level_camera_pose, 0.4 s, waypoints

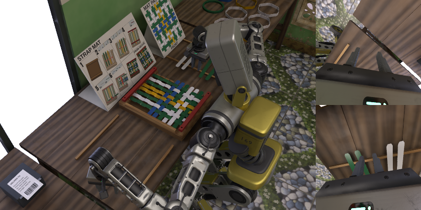R 200 1151 1256, -1 100 0, -83 -1 56, 25. L -178 1100 544, 0 100 0, -99 0 11, 50. Base. Camera 1206, 0 76 65, 100 0 0
R550788564499600500417499556025 L456775386500600500401500511050 B500500500

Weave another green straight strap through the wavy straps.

R582789590500600500417500556025
